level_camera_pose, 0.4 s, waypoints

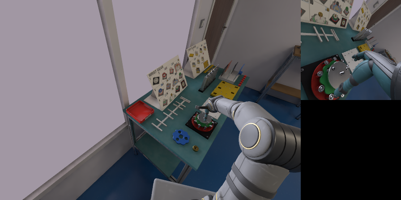R 347 568 485, 5 100 -1, 41 -1 91, 81, tips 13 -15 101, 19 97 101, 4 98 104. Base. Camera 1483, 0 68 73, 100 0 0
R587642371505600499541499591081t500500500i500500500m500500500 B500500500

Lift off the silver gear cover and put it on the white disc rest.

R587653371505600498541500591081
